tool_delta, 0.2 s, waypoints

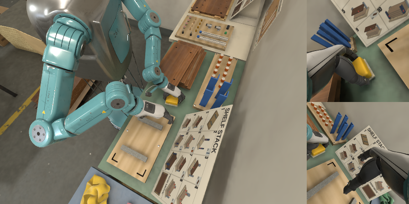R -29 595 226, 0 100 0, 99 0 -13, 96, tips 15 -12 123, 21 106 124, 4 106 125. L 60 771 397, 3 100 0, -97 3 25, 62, tips 15 -3 125, 21 -80 126, 4 -81 126. Base. Camera 808, -6 89 45, 100 6 0

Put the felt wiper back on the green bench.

L499501505500500500485t501476499i500517497m499507499
